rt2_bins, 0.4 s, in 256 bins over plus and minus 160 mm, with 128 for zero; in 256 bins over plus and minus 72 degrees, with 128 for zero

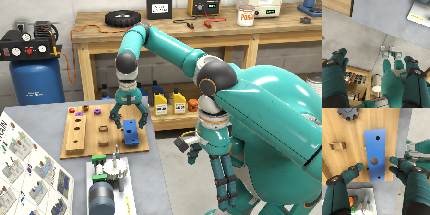R 393 -255 58, 0 0 -100, -96 27 0, 60, tips 0 -39 145, 12 38 147, -12 38 147. L 394 266 228, 0 0 -100, 0 -100 0, 126, tips 0 75 145, 12 -74 147, -12 -74 147. Base. Camera 716 741 742, -35 -79 -51, -91 41 -1

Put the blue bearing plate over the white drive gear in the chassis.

0 128 129 113 128 128 128 132 128 128 128 128 128 128 128 128 128 128 128 128 128 128 128 0 128 128 128 128 128 128 128 128 128 128 128 128
